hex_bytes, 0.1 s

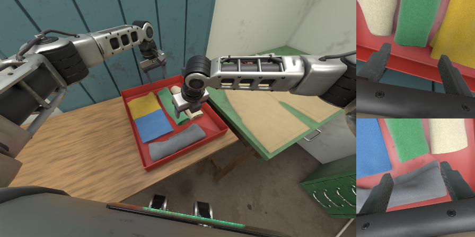R 33 359 315, -7 96 26, 90 -5 44, 70. L -101 351 527, 13 99 6, -89 14 -44, 70. Base. Head 8 52. Camera 1277, 0 79 61, 100 0 0

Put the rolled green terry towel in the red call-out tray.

7D582176C81B7CD7AA51E84D88374E7D98007A8533800800800800800
